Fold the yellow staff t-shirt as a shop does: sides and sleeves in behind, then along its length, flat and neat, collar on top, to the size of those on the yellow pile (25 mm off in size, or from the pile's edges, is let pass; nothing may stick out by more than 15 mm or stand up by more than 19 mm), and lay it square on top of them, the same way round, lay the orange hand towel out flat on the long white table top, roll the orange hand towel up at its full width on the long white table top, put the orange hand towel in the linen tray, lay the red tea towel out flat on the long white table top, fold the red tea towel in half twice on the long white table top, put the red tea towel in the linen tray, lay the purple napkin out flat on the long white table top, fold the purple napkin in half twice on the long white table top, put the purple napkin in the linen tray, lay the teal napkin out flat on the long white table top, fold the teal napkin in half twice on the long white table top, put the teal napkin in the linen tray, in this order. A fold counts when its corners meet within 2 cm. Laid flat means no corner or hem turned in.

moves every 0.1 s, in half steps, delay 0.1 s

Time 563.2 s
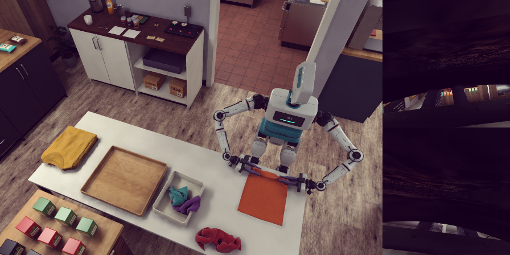C550 R628927494590526465536500593037e553868580 L659926480410526536463500407016e774873493

R498500502500500500490
R500500500500500500490 L502504500500500500500
R500500500500500500490
R500500500500500500490 L502504500500500500490
R498502500500500500490
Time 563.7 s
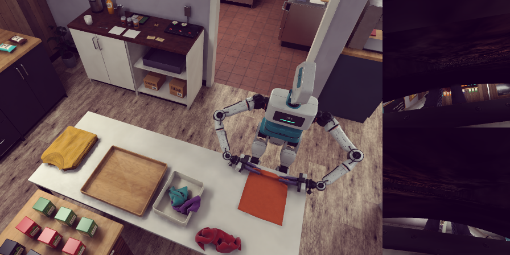C550 R628927494590526465536500593020e553868580 L659926480410526536463499407014e775873493

L500504500500500498495
hold
L502504500500500498495
hold
R500502500502500502490 L500504500500500500500
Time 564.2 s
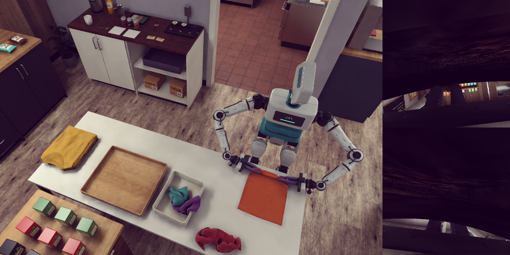C550 R628927494590525465536500593016e553868580 L659926480410526536463500407015e775873493

hold
R500504500500500500495
R498504500500500500500 L502504500500500498494
hold
hold
